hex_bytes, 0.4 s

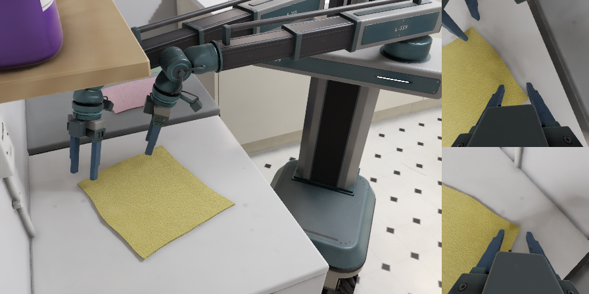R -329 641 742, -15 94 -32, -90 0 43, 48. L -187 641 854, -34 94 -4, -12 -1 99, 48. Camera 675, 0 61 80, 100 0 0

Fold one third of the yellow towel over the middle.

7E280086B8008008006667E27FA85B800800800666
